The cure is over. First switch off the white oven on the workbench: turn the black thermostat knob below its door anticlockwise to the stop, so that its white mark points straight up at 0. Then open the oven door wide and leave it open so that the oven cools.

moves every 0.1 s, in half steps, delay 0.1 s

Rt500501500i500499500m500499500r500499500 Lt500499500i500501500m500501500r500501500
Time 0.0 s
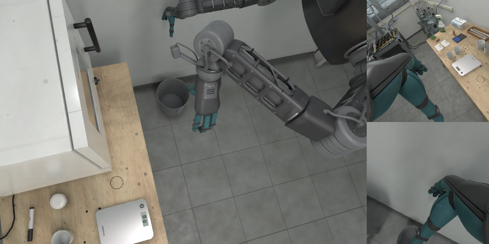C574 R513813457484595472471523593096t515488623i521606624m504606625r487607622e616757472 L526688312488599507481491598096t515512623i521394624m504394625r487393622e604651288

R493488488497490495500t500504501i500498501e486496513 L499498502499502504500t500497501i500502501r500502500
R484468469491474487500t500509502i500495501m500497500r500497500e464490519 L500496506498504508500t500491503i500505502m500503501r500503500e509490496
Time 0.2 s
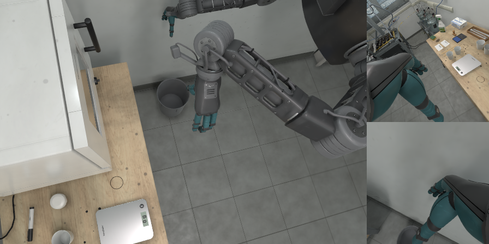C574 R513813457485595472471523593096t515489623i521605624m504606625r487606622e616757472 L526688312488599507481491598096t515511623i521395624m504394625r487394622e604651288

R468444448487454478500t500501500i500499500r500498500 L499492510496506514500t500498501i500502501m500503500e516480494
R461426429486438469500t500499500i500499500m500497500r500497500 L501490513495508517500t500499500m500501500e522470494
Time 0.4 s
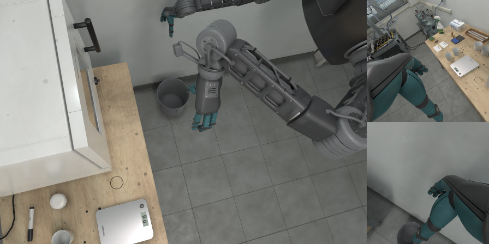C574 R511809453493594467462528588094t515494624i521602625m504604625r487604622e613756474 L526687313485599506483491598095t515507625i521398625m504396626r487396622e605650287

R458416418488428468500t500498500 L500488515495508519500t500499501r500502500e524468494
R458410416493422471500i500499500r500499500 L500486516496510522500t500490502i500504501m500501500r500504500e526466495
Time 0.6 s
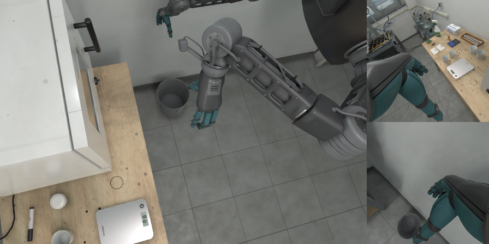C574 R508801445511592463447537576096t515491624i521602625m504603625r488603622e605754474 L526686314479598505487492599095t515507624i521398626m504397626r487396622e607647287

R463414415500420477500t500502500i500498500m500498500r500498500 L500486516496510522500t500497501i500499500m500501500e524474494
R465416416505420483500t500501500i500497500m500499500r500499500 L502486517496510522500t500489502i500504501m500504500r500503500
